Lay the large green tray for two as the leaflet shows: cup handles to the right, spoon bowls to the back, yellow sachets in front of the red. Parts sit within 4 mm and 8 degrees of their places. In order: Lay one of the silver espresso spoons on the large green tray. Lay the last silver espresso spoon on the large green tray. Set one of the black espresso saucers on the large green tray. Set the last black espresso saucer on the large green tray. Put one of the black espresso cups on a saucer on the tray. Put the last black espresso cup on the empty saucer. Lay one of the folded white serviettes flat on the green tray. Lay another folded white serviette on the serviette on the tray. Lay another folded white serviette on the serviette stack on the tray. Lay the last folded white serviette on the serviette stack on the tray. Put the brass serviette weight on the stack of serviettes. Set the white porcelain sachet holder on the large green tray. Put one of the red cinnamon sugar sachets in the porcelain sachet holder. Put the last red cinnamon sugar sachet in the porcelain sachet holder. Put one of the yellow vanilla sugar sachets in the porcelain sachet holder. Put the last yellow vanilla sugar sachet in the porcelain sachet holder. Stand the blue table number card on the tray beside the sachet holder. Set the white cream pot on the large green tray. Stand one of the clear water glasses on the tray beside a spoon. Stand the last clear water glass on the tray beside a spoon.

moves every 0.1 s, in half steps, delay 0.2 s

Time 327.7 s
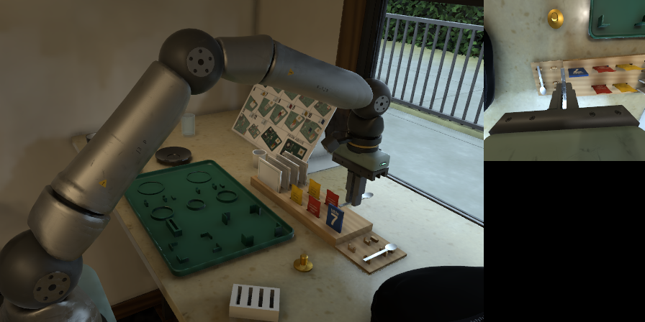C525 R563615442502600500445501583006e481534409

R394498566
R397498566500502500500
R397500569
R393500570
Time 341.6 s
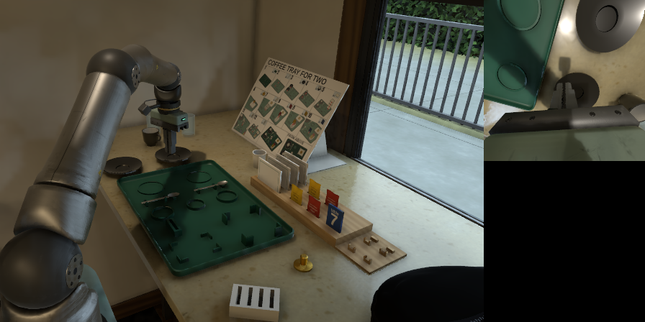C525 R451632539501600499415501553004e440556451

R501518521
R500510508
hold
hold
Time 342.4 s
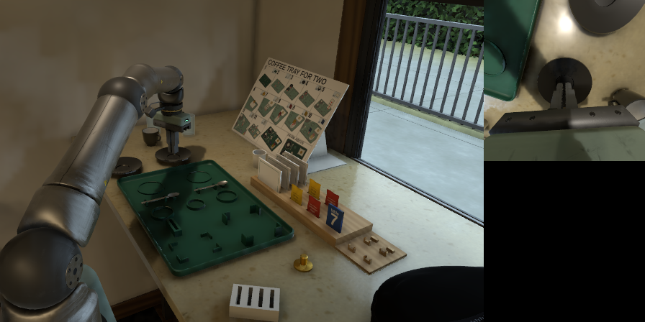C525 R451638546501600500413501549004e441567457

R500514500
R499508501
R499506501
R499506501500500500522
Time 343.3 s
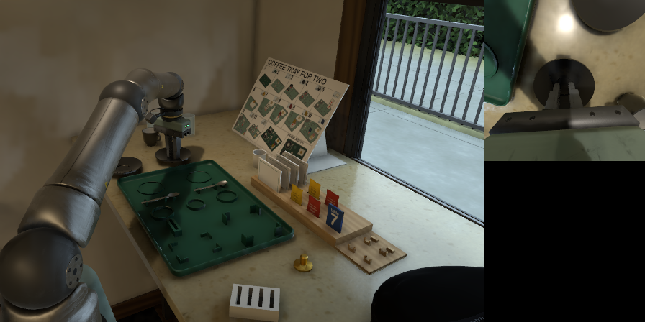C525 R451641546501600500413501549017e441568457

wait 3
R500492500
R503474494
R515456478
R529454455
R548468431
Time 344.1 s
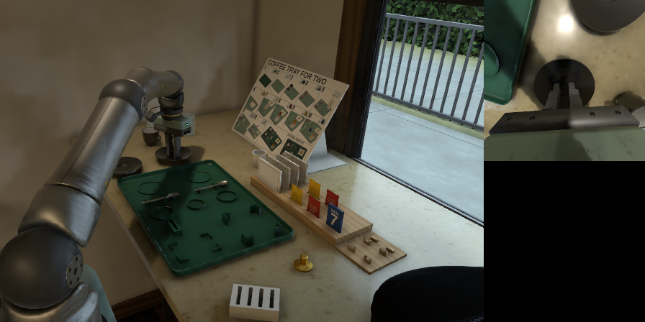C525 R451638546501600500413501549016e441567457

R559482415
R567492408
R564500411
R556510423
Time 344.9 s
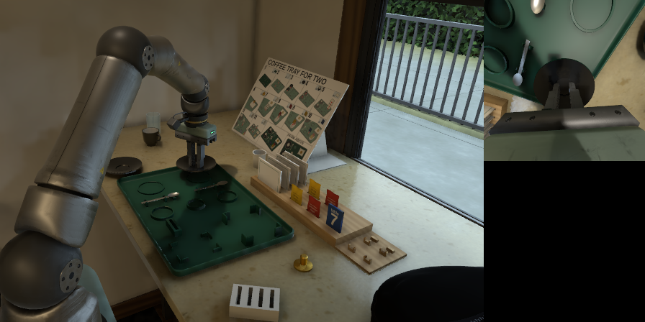C525 R474634514501600501413500549018e451537435

hold
hold
hold
hold
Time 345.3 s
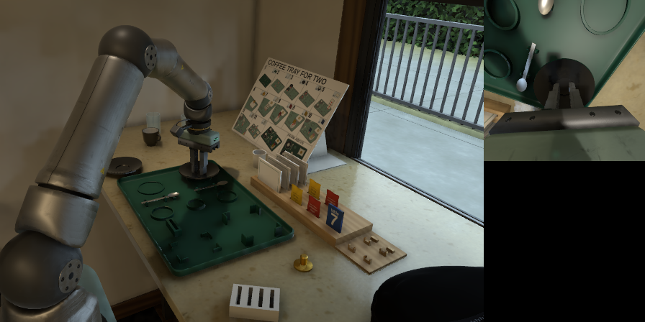C525 R474637513501600500413501549018e451538435

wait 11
R499504501
R500508503501500501500
R499510501
R500510500
R499508501
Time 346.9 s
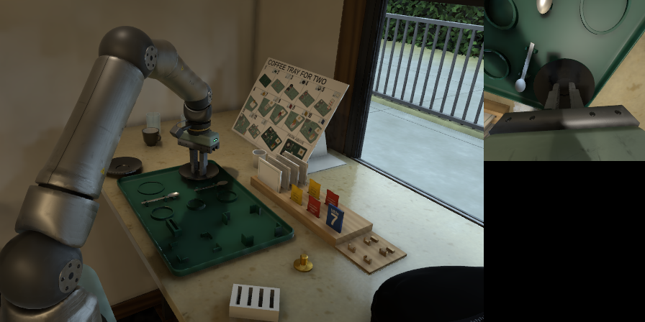C525 R474638513500600501413500549018e451538435

hold
hold
hold
hold
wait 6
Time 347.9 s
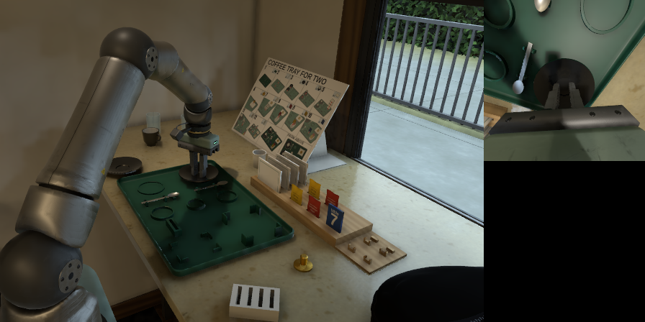C525 R474639513500600501413500549018e452539436

hold
hold
hold
R500500500500500500491
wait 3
R500494500
R501476499
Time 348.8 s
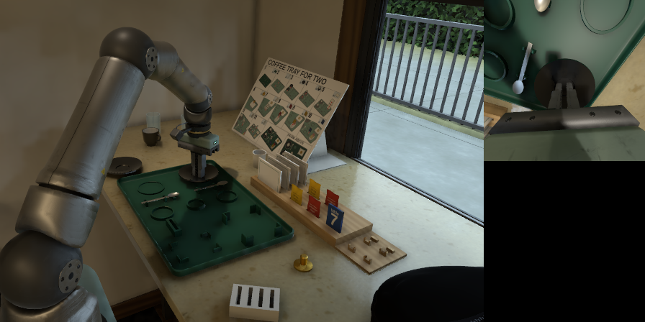C525 R474639513500600501413500549008e451539436

R494462500
R473464504
R442474512
R409482518
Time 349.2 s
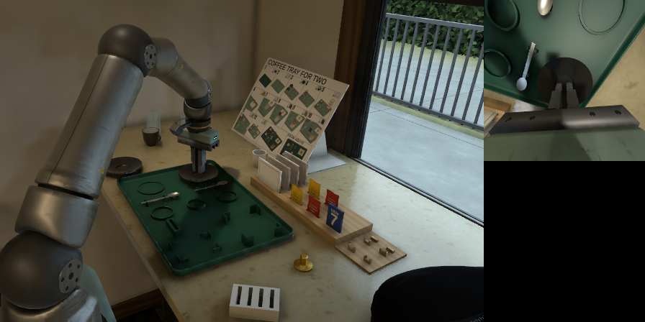C525 R473633513500600501413500549008e450536434

R388488522499500499503
R378494523499500499503
R377498522500500500495
R378504521
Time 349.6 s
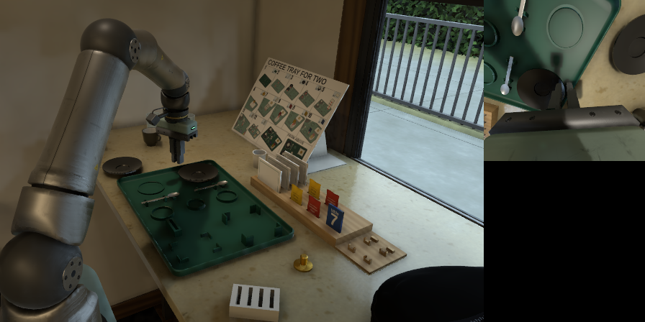C525 R452630517501600501413501549011e439535435

R384508518
R399512517
R422516514
R453522509
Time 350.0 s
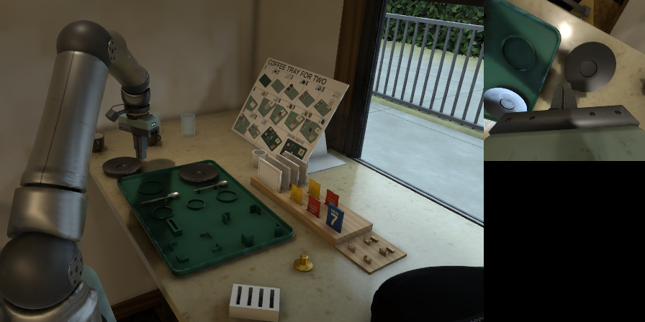C525 R428631521501600501413501549003e431537437

R477520505
R493512501
hold
hold
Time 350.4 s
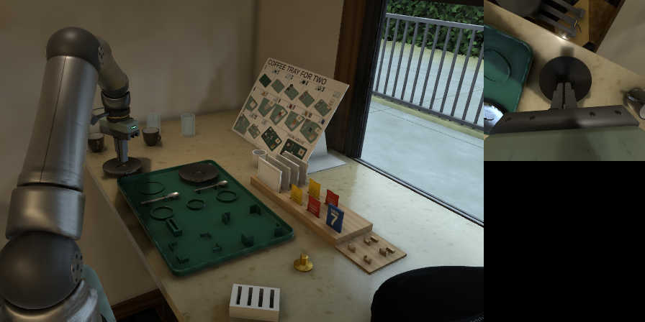C525 R417635523501600501413501549003e426540440

hold
hold
R500512500499500501500
R500524500
R500526500
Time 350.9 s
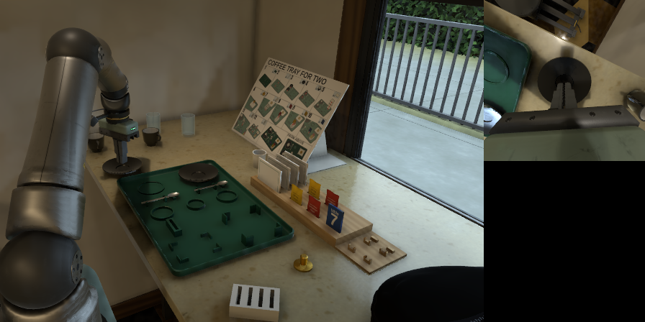C525 R416635523501600501413500549003e426540441

R500520500
R500516500
R500510500
R500506500e490502501
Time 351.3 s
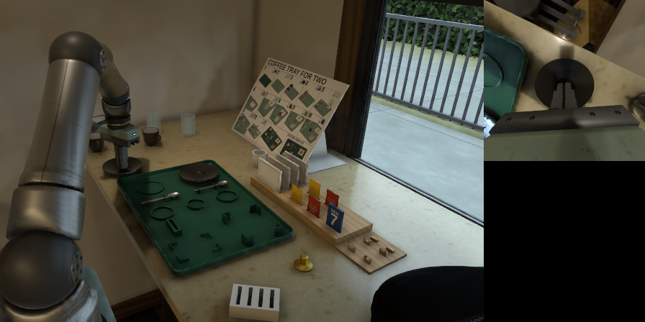C525 R416640523500600500413500549003e426542442

R500508500499502499523e490504501
hold
R500508500500500500500
hold
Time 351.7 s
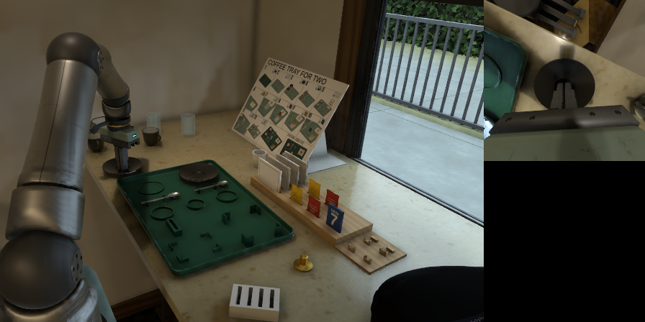C525 R416641523501600500413501549003e425543443

hold
hold
hold
hold
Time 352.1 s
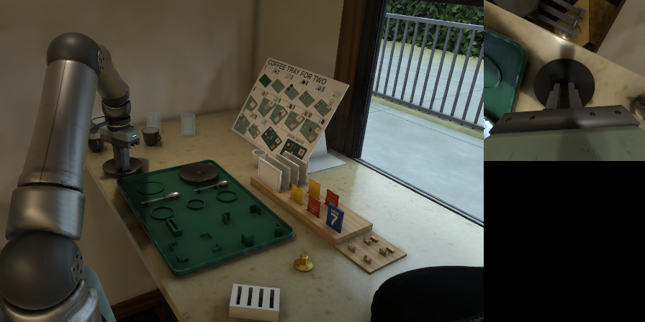C525 R416641524501600500413501549015e425543443

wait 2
R500492500
R504474496
R517460480
R533460462
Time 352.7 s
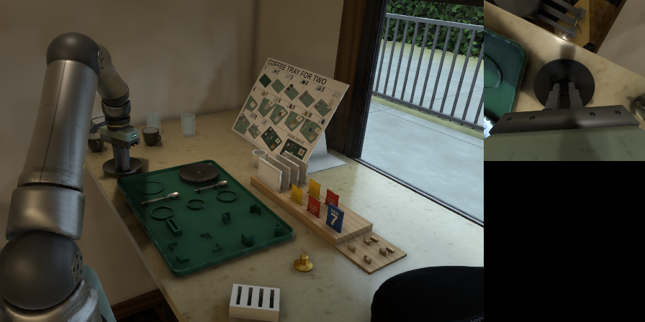C525 R416640523501600500413501549016e425543442

R552472444
R566484428
R573492421
R572498422
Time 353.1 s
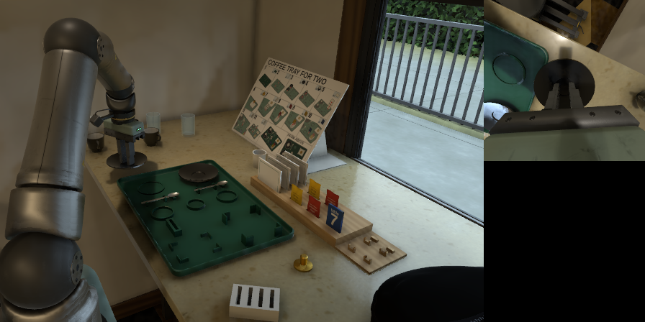C525 R425632514501600500413501549017e430531431

R560508433
R549516450
R530522471
R516522488
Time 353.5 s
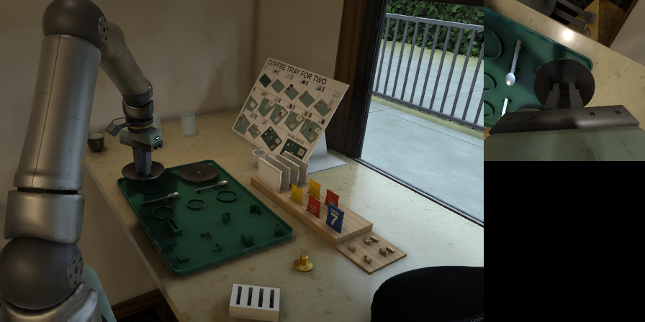C525 R439633499501600500413500549017e434525423

R504514496
R501504499
hold
hold
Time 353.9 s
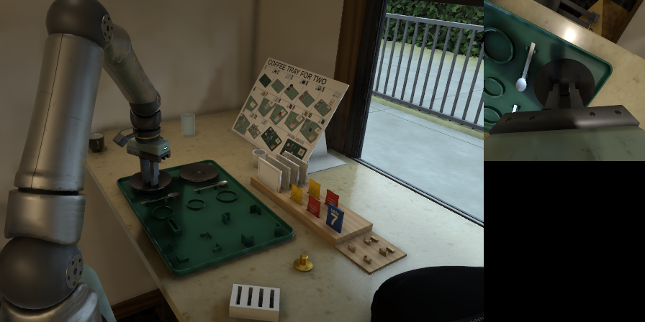C525 R443637495501600500413501549017e436525422

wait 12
R500500500
R500502500
R501506499
R500510497
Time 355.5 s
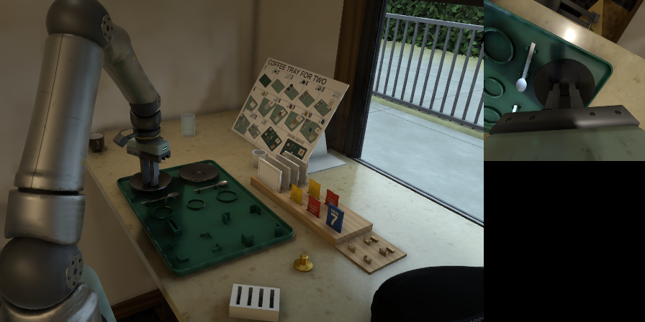C525 R443637495501600500413501549018e436525422

R500510500
R499506501
R500502500
hold
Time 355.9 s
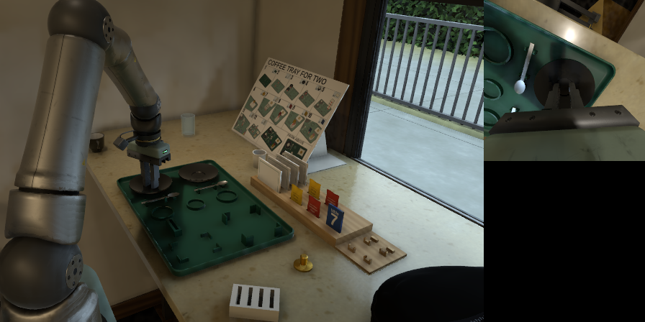C525 R443639495501600500413501549018e436525423

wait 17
R500500500500500500491
hold
hold
hold
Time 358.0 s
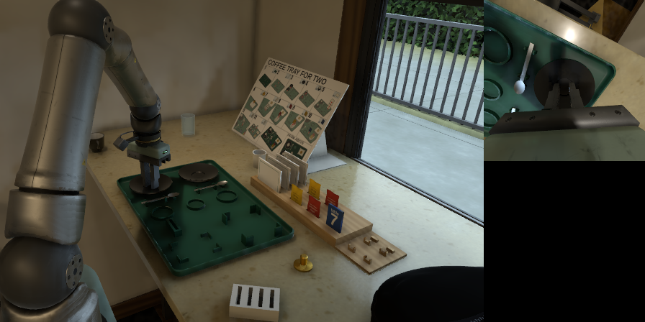C525 R443639495501600500413501549008e436525423

R500490500
R500468500
R500454500
R500456500
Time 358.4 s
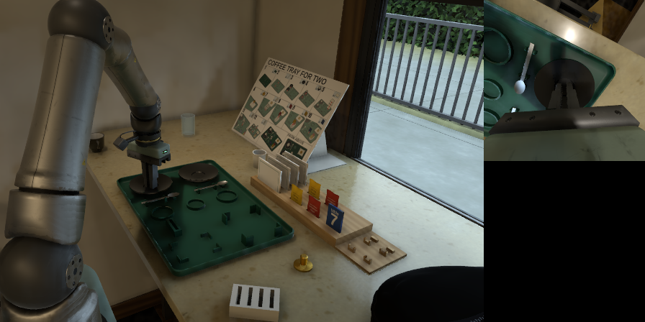C525 R443638495501600500413501549008e436525423

R501468501
R500486500
hold
hold
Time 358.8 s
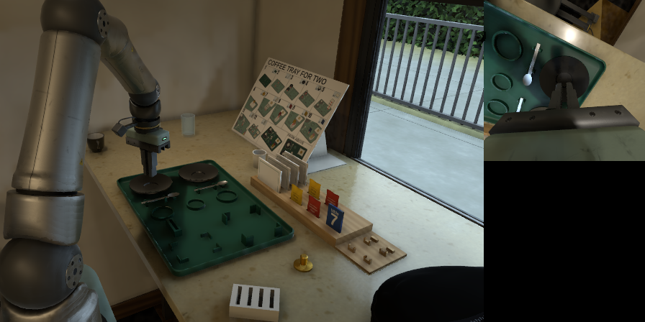C525 R443629495501600500413501549008e436522418

R500500500
B500506500
B500516500
B500528500
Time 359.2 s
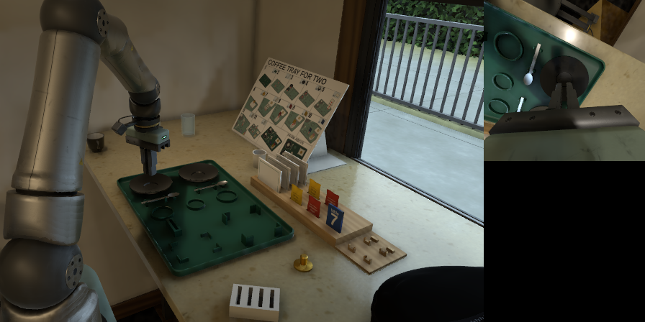C525 R443629495501600500413501549008e436522418

B499540500
B499549500
B500556500
B500560499
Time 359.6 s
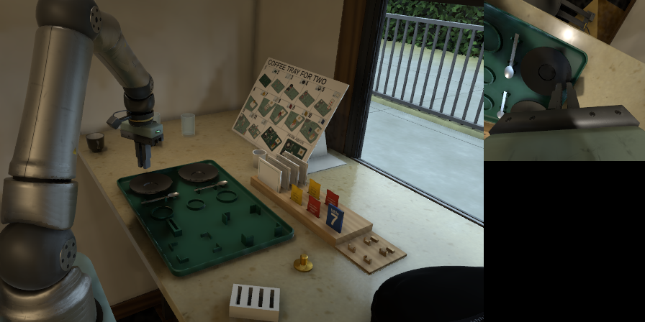C525 R436629507501600500413501549008e430522428

B499563499
B499562500
B500558500
B499553500
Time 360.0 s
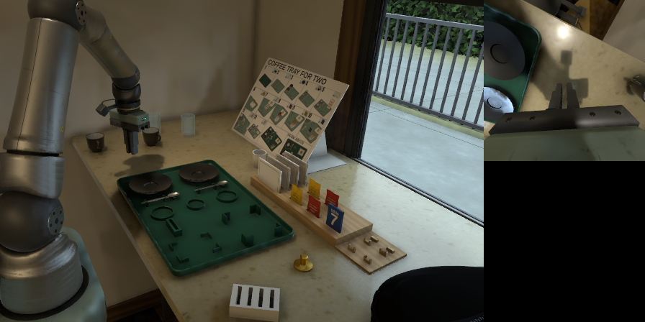C525 R420629533501600500413501549008e412522457

B499546500
B500536500
B500525500
B500513500
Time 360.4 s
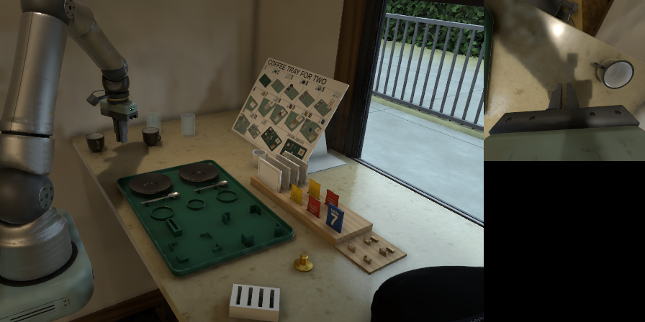C525 R410629549501600500413501549008e403522471

hold
hold
hold
hold
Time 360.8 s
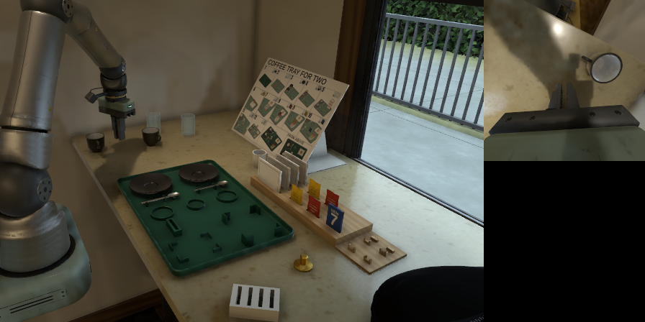C525 R407629553501600500413501549008e400522477

hold
R507484507500494500500
R517468517500484500500
R532470533500466500500
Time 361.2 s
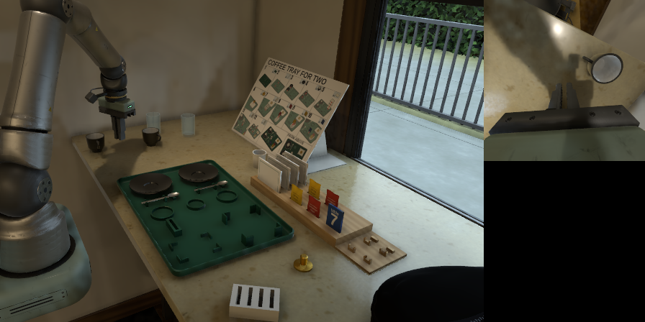C525 R407629553501600500413501549008e400522477

R546480545500450500540
R559490555500442500540
R560496559500440500540
R553504552500448500534
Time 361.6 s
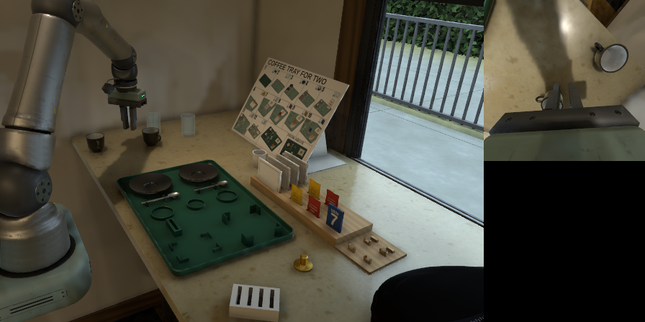C525 R416623561501600500402501521032e404524480

R543506539500460500500
R527508524500474500500
R514512514501486499500
R506508506
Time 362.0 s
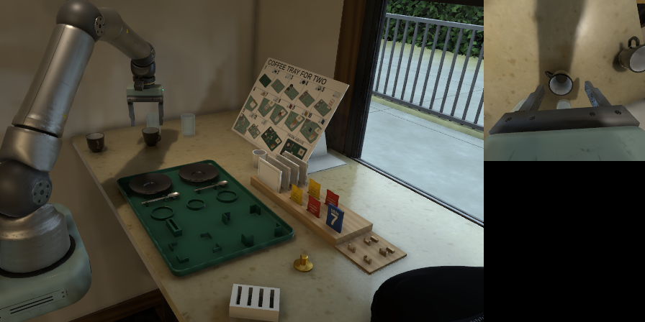C525 R427624572500600500401500483080e413533489

hold
R500502500500500500500
hold
R499502501
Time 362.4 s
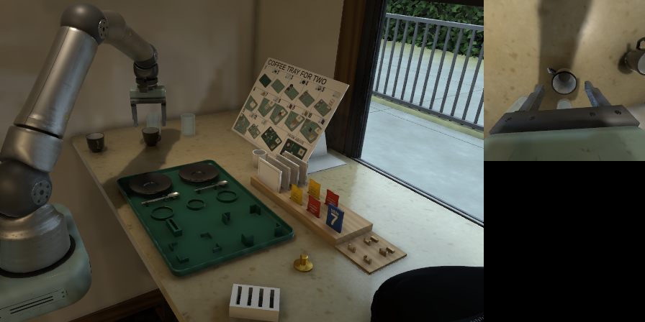C525 R428625573501600500402501481080e414534490

R499510501
R500520503
R501526501
R500528500
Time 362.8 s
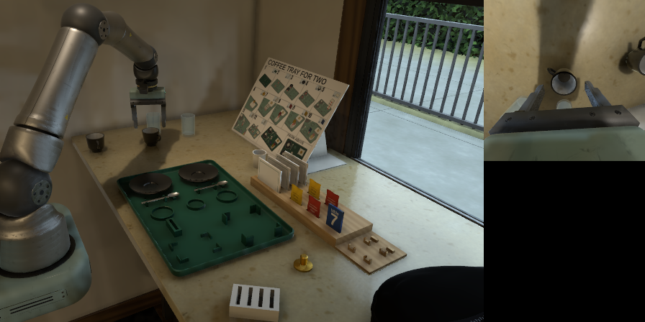C525 R428627573501600500402501481080e414534490

R500528500
R500526500
R499518499
R499510499501500501472
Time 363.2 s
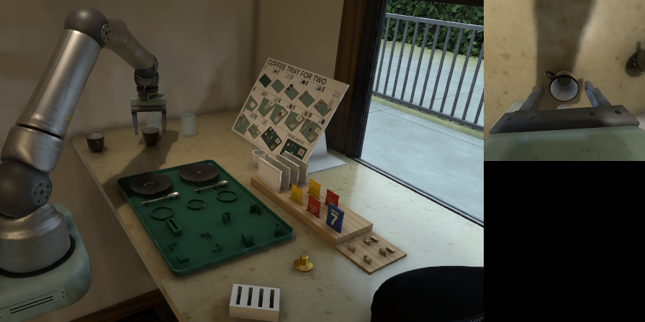C525 R428633573501600500402501481080e414536492

hold
hold
R500500500500500500492
R500498500
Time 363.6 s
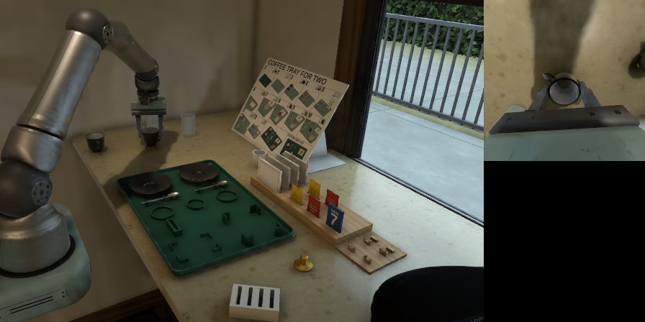C525 R428635573500600501402500481057e415537492

R503482494
R509464486500502500500
R527460462500508500500
R548466437500514500500
R565474418500516500500
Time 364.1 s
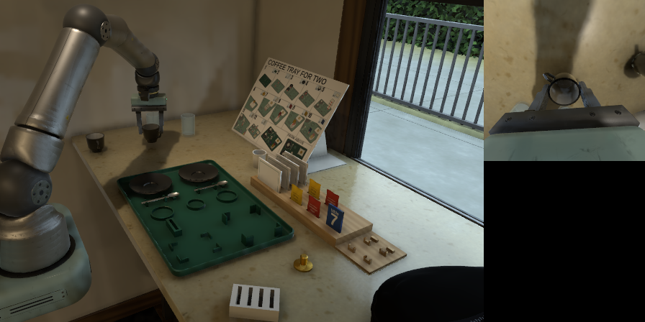C525 R430629569500600501401501484057e415532488

R571484409497518500500
R572492408497520500500
R571496406500520500500
R572498405500520500500
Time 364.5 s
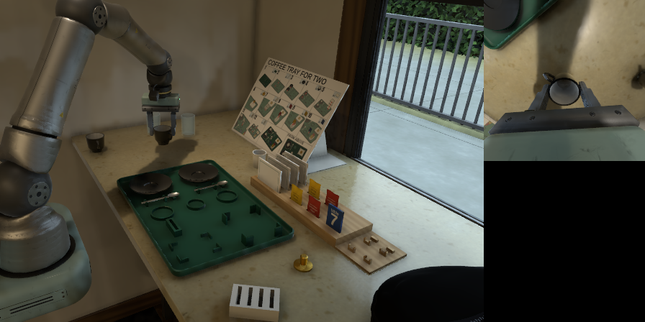C525 R446625550501600500400501498057e418524475

R574500403500520500500
R575504405499520499500
R574506406497518500500
R565510417499516501500
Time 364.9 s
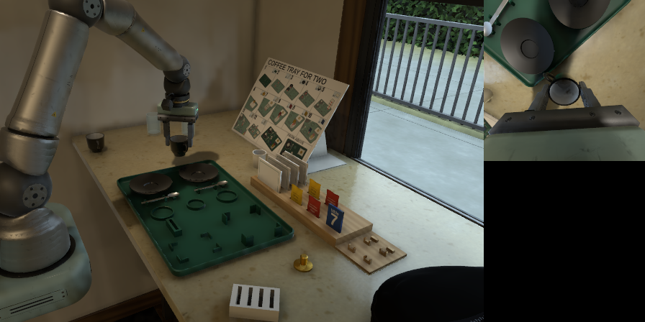C525 R460625531501600501401501511057e419520466

R552512433500514500500
R532516458
R514518480499504499500
R506512492
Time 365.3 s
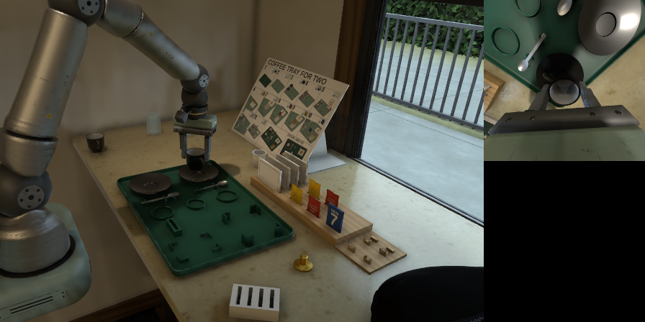C525 R473627514501600501403500522057e422518459

hold
hold
hold
R500504506501502501500
R501508507501504501500
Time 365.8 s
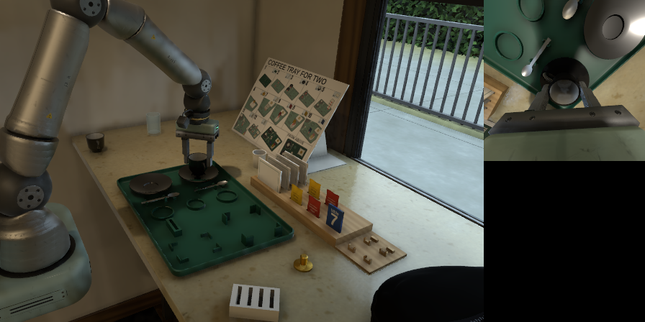C525 R474630513501600500403501524057e423518459

R501510504
R499510501
R500508500
hold
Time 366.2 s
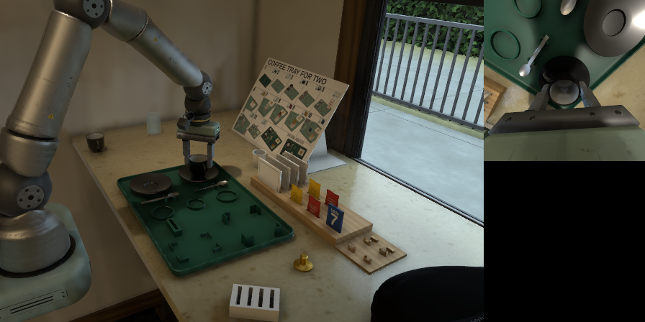C525 R474631514500600500403500525057e424519460

R500500500
hold
R500500500500500500514
R500502500500500500513
hold
